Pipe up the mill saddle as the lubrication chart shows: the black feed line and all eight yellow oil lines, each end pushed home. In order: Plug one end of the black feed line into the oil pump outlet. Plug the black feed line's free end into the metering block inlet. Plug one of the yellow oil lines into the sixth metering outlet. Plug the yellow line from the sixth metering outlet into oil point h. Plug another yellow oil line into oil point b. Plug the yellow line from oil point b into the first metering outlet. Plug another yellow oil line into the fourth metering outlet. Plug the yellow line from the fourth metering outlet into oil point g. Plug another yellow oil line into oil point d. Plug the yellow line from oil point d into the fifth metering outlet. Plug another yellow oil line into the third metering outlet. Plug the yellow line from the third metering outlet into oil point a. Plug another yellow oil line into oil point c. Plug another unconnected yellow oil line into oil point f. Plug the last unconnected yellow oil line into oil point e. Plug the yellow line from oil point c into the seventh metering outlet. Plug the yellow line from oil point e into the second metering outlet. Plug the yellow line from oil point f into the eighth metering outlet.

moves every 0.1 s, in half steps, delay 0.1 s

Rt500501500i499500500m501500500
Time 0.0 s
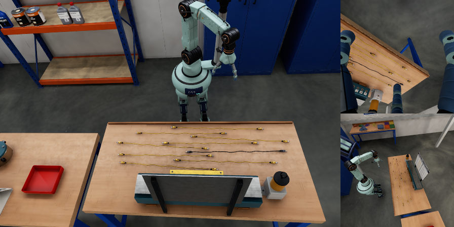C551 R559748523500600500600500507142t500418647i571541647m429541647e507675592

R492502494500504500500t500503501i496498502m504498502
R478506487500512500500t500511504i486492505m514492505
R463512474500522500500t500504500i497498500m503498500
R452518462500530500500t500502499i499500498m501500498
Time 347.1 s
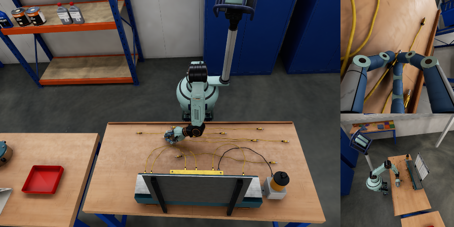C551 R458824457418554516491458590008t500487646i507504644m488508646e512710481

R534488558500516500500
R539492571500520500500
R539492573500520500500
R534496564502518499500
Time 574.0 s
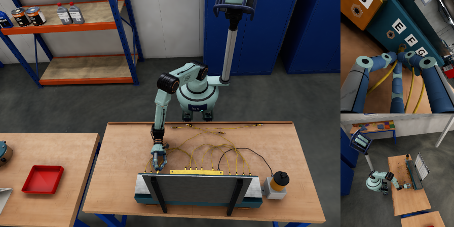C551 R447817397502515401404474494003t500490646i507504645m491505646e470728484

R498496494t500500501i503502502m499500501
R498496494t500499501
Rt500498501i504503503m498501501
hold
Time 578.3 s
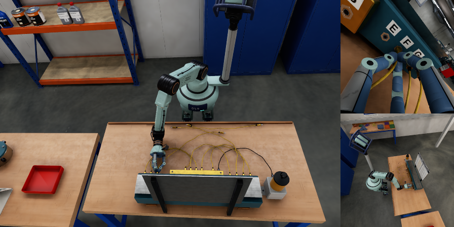C551 R446816394500511401404474497000t500493648i506504647m494504648e471730483

R504504499
R503504501
R503504501
R501504502
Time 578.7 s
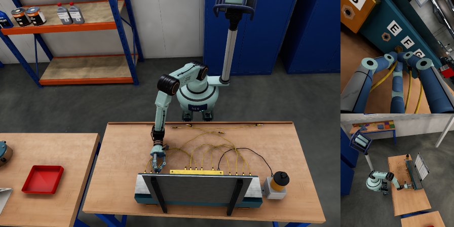C551 R446816394500511401404473497000t500493648i506504647m494504648e470730483

hold
Rt500511494i488493493m511493493
Rt500509496i490494495m509494495
hold
hold
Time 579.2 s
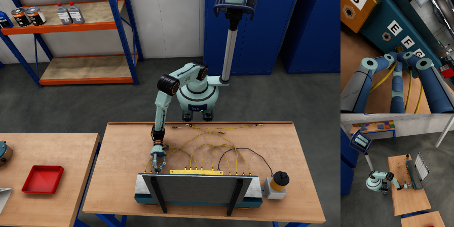C551 R446816395500511401404473497000t500493648i506503647m494504647e470730483

Rt500505496i495497496m505497496
Rt500497498i503502498m497502498
Rt500491498i508505499m491505499
Rt500491499i509506500m491505500
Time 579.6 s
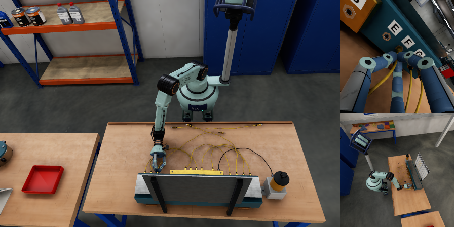C551 R446816394500511401404473497002t500490647i507504646m493505647e470730483

R501500502t500493500i508505501m492503500
Rt500498500i504502500m497501500
Ri501500500
R501498502
R506488511
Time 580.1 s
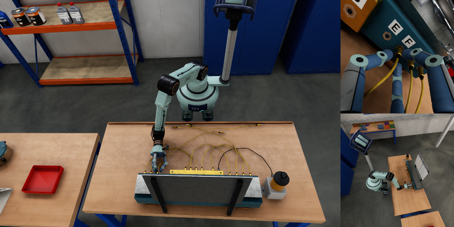C551 R446816395500511401404473497019t500483647i515509646m485509647e470730483

R512474521
R513458523
R509448520
R503438520
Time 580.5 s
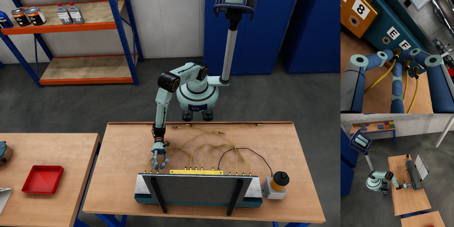C551 R448811398500511401404473497019t500483647i515509647m484509647e472724485

R501436519
R502458518503506501500
R505482519507514502500
R512496526511522500500
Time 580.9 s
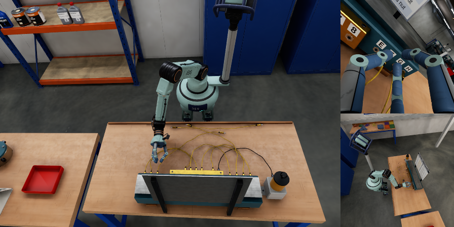C551 R449799403498512401404473499019t500483647i515509647m485509647e476713491

R514498533513528500500
R516498539515532501500
R516498539518532502500
R514498539518532502500
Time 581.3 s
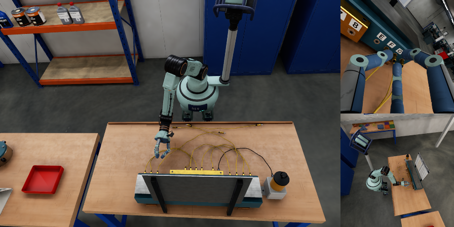C551 R451799410479521405405472515019t500483646i515509647m485509647e485704494

R511498541515532501500t500499500
R510500539515532501500
R511500536515532501500
R514498538517534500500
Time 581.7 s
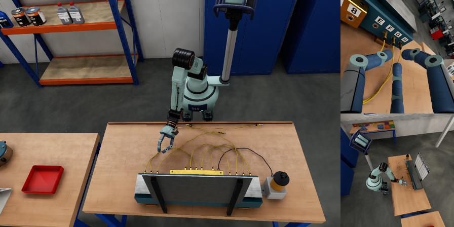C551 R453798419457532415411468533019t500482646i515509647m485509647e495697498

R514496538518532502500
R514496538516532503500
R512496538515532501500i501501500m499501500
R512498538515534501500
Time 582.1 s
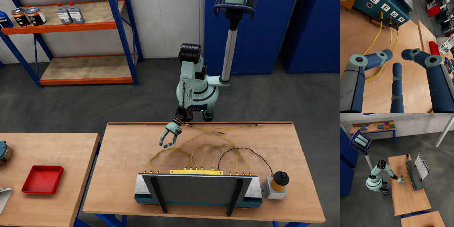C551 R455798428439540432421463549019t500482647i515509647m485509647e504692502

R511502536515534501500
R514508539512532498500
R516512545509534495500
R520516548505534492500
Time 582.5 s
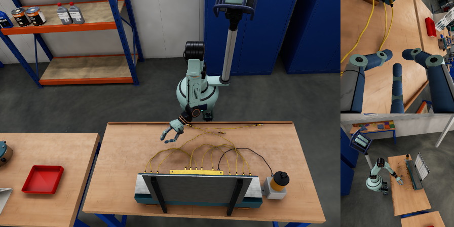C551 R458799437425547453434457562021t500482647i516509647m484509647e510691503

R522520547503536490500
R522520547501536491500
R520522548501536491500
R518520549501536491500
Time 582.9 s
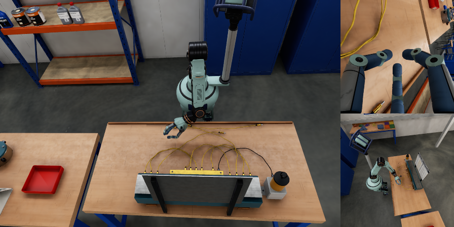C551 R462803449419553474449460576021t500482647i516509647m484510647e514691502

R518520549501534491500
R515522548501534491500
R515524546501536491500
R514522544502536489500
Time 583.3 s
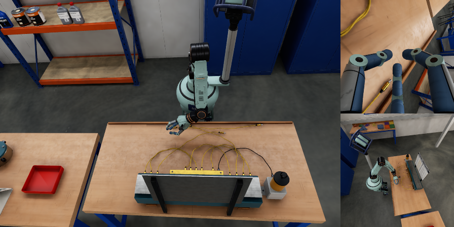C551 R466807460419558495468462587021t500482647i516509647m484510647e516692501

R514522544502534489500
R515522548501534491500
R515524548501532491500
R513526540502528493500
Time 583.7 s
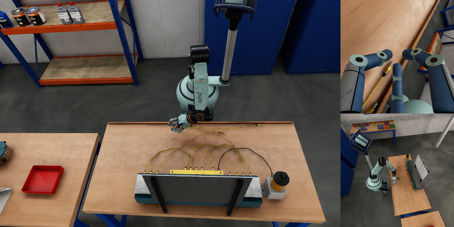C551 R469812471425564516488463592021t500482647i516509647m484510647e516694498

R506528528502520495500
R501530515
R496526506499502498500
R497516503
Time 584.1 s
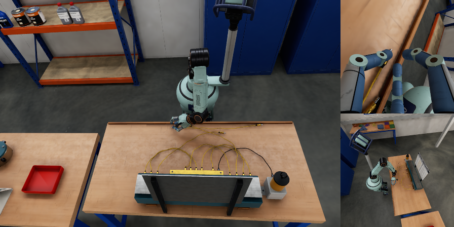C551 R471819478430566527500463593021t500482647i516509647m484510647e515697495

hold
R500500500
hold
R500502500500502500500t500499500i501500500m499500500
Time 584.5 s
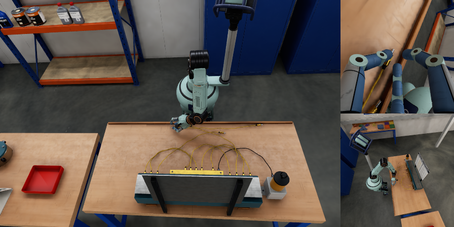C551 R471821478431567527500463593021t500482647i516509647m484510647e515698493

R501512502498504494500
R501522504497506491500
R501522502497504492500
R500518500499500496500
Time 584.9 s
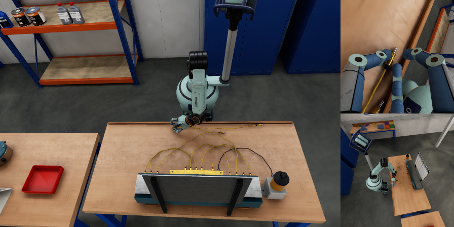C551 R471824479434570528502464593023t500481647i517509647m483509647e514699493

R499510496500492500500
R499502492501486502500
R500500489499480503500
R500500487499474503500t500498501
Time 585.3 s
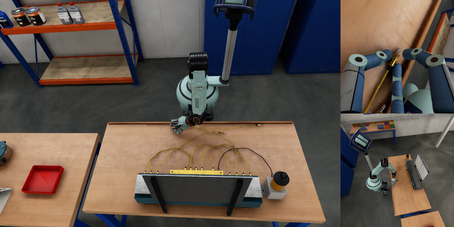C551 R471825477432570523495464593022t500482646i517509647m483509647e514700491

R501500485501472504500
R500500483501472504500
R498500482501472504500
R498500484501474504500
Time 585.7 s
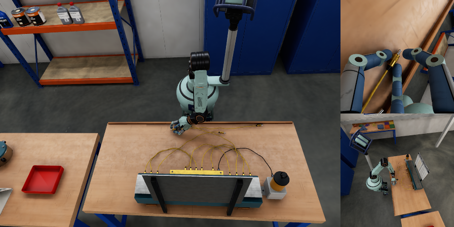C551 R471825473427568509477464590023t500481647i517509647m483509647e515699492

R500502487499480503500
R502502493498486501500
R501502497500492500500
hold
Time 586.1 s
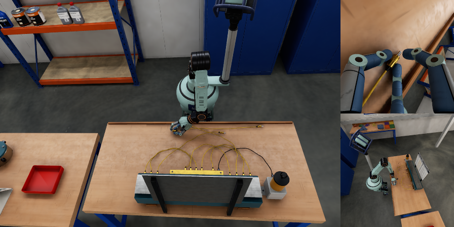C551 R471825471426567499465463586022t500481646i517509647m483509647e516699492

Rt500497501
hold
hold
R503504501499498504500
R507508502500496506500t500503501i496498500m504498500
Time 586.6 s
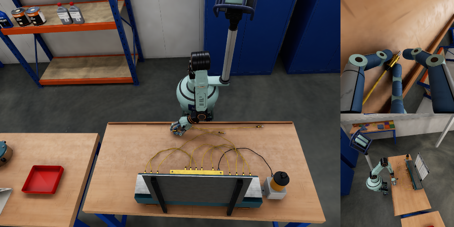C551 R471826471425567498465463586022t500482646i517509647m483509647e516699492

R507508502t500504500
R503506501501500502500t500503501i495498500m504497500
Rt500501500i497498499m502498499
Rt500502499i495497497m504496497
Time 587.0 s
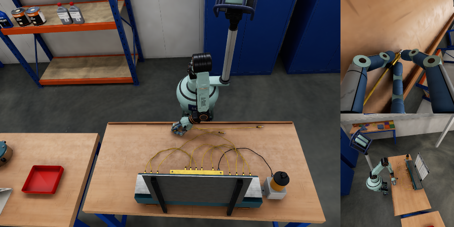C551 R472826471423564497465462586013t500487646i513507647m487509647e518701490

hold
Rt500503499i496498498m505495498
hold
hold
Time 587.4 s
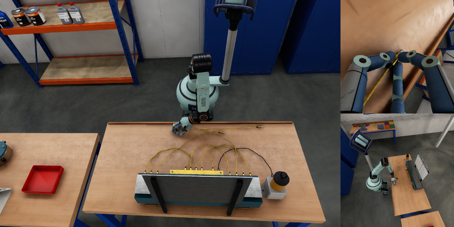C551 R472826471423564497465462586008t500488645i508505644m488509646e518701490

hold
hold
R498496501
R499488503501502502500
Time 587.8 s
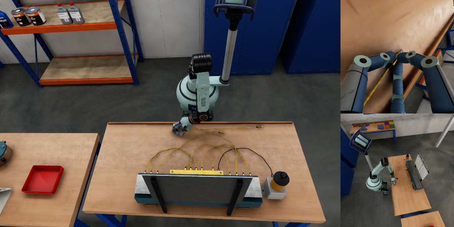C551 R472826471423564497465462586008t500488646i508504644m488508647e518701490

R500478513500508506500i501500501m503496498
R504474528501514508500t500502499i501501501m502496498
R505480560502518510500
R506488585500518511500
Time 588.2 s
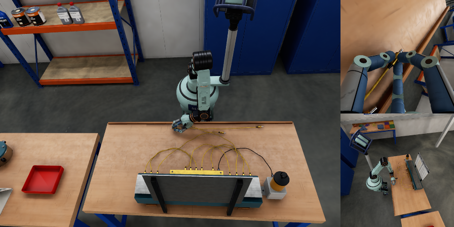C551 R472822476421561503473461588009t500487646i508505644m488508646e519699493

R507500566501514508500
R505508537503512508500
R502514512501508504500
R501514502
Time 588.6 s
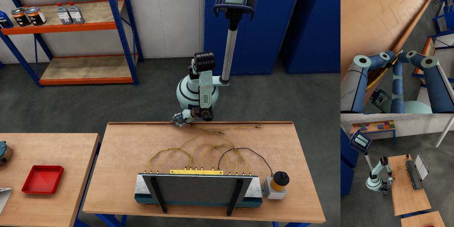C551 R473822488418556511484459590009t500487646i508505644m488508646e521700492

R500512500
R500510500
hold
Rm500495499
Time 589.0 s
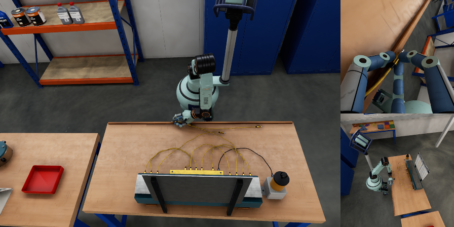C551 R473824488418556511485459590009t500487646i509506645m489509646e522702489

Rt500503499i498498499m500494499
Rm501494499
Rt500504498i497497498m502493498
R497490499i496497498m504493497
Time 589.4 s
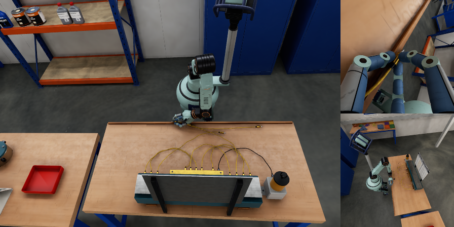C551 R473824488418556511485459590009t500487646i509506645m488508646e522702489

R498474494500498500500
R495464481501490502500i499499499m504496497
R494462466501482502500t500503499i501500500m504497498
R492472454501474502500
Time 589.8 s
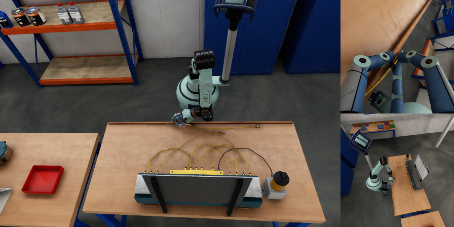C551 R472818485417555507480458589009t500487646i508504644m487507646e521698493

R490480448499470503500
R490482444499468503500t500504498i499500500
R493482445499468504500t500505498i498500500m504496498
R491484446499470504500i497499499
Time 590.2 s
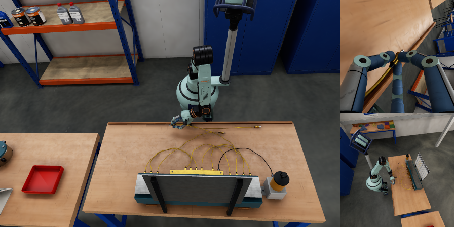C551 R470813473417554489462458582009t500487646i509505644m488508646e520694498

R489486447499470503500m505495497
R487488452498468501500
R485490454498468501500m506495497
R490492455499468503500
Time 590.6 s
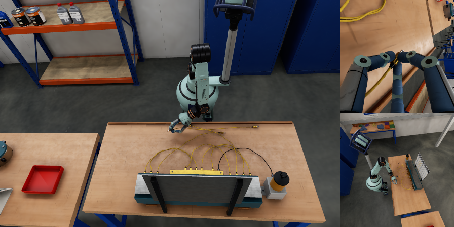C551 R468810461420552470445458572008t500487646i508505644m488508646e517693500

R494492453497468503500
R492492456496470501500
R492492456498470501500
R490492455499468503500
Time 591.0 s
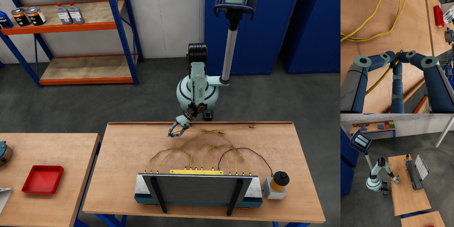C551 R466808450429551452431457558008t500487646i508505644m488508646e513692501

R490494455497468503500
R488494455496468501500
R488494455498470501500
R488496455498468501500
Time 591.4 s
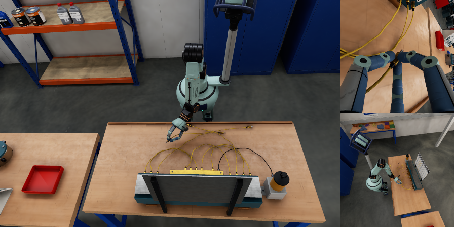C551 R464807440441549436420457541008t500487646i508505644m488508646e508692501

R488498455499468503500
R488500455499470504500
R490502455500470506500
R490506455500472513500
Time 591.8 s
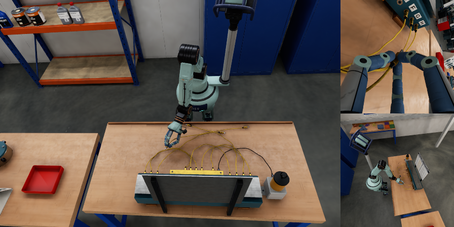C551 R462806430456547424414454522008t500487646i508505644m488508646e502693501

R489510457502476516500
R489512457504476518500
R489512457504476518500t500504498i501500500m503497498
R486512456503476520500i500499500
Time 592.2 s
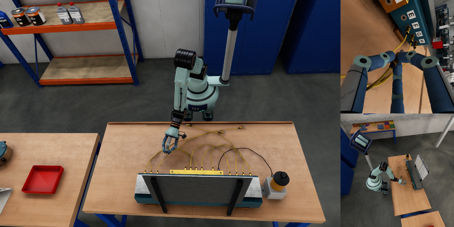C551 R460809420465544417417444505008t500487646i508505644m488508646e496698497

R486510456503476520500
R491512457504476518500i499500500
R495512457504476518500
R494512453504476518500i498500499m504496498
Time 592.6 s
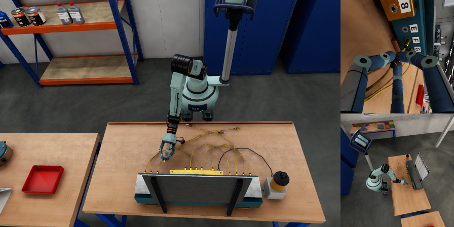C551 R458811410474542413427432489009t500487646i509505645m488508646e491703492

R493512451504478516500t500505498i497499499m505495498
R495512451502488510500m505495497
R495510453
R495508463t500503498i500500499m503496498
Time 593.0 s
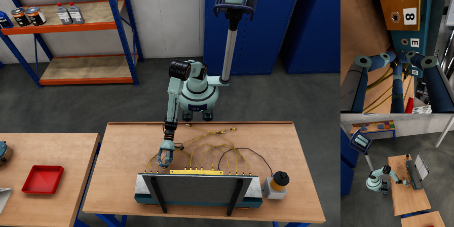C551 R457814399481542411436426479008t500488646i508505645m488508646e488709488

R496504476t500504498
R498502490t500503498m503497498
hold
Rt500503499i499500500m505497498
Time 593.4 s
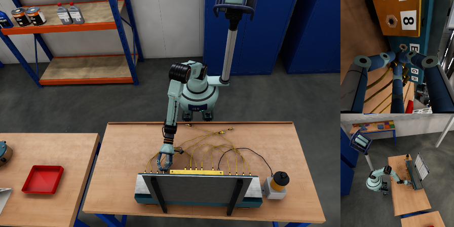C551 R456815395481542411436426479009t500487646i509505644m488508646e488712486

hold
hold
hold
hold
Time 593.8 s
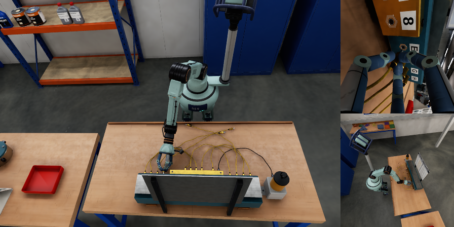C551 R456815395481542411436426479009t500487646i509505644m488508646e488712486

R504498494502496499500
R507496489504494501500
R502498489
R497502491500498500500
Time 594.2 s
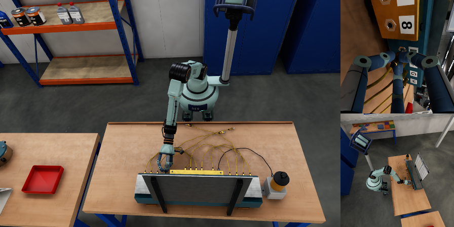C551 R457814393483543412437426476009t500487646i509505644m488508646e488711486

R496504495
hold
hold
R499500498
R497500499
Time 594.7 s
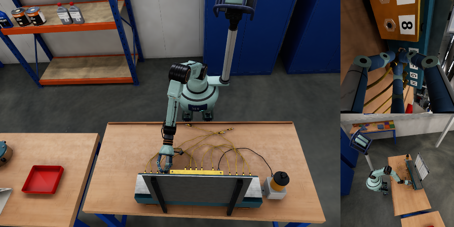C551 R456815392484543411437426476009t500487646i509505644m488508646e488712486

R496500499
R497500497
R497502497
R497500497
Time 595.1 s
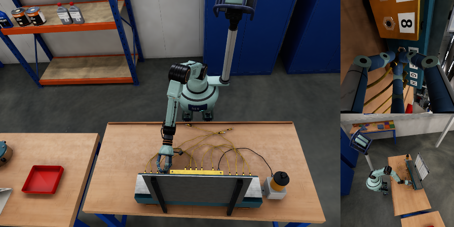C551 R456815392484543411437426476009t500487646i509505644m489508646e487712486

hold
hold
hold
hold
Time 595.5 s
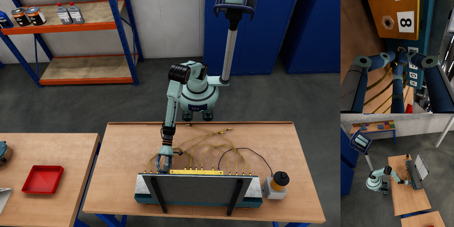C551 R455815392484543411437426476009t500487646i509505644m489508646e487713485

R501500497t500506497i496498498m507494496
R503500497i495497498
R502500495m508494496
Rt500506497
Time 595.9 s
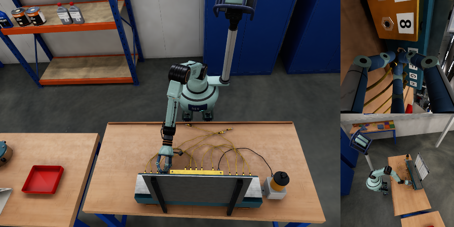C551 R456815391484543411437426476008t500487646i508505644m489508646e487713485

R500500494t500507497i495497497m508494495
Rt500508497i494497497m509493495
R500502494t500509496i493496496m511493494
R500502494m511493493
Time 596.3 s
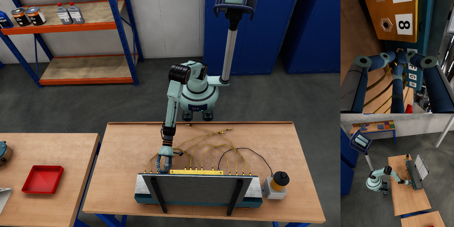C551 R456815391484543411437426476007t500487646i507504644m489507646e488713485

hold
hold
Rm510493494
hold
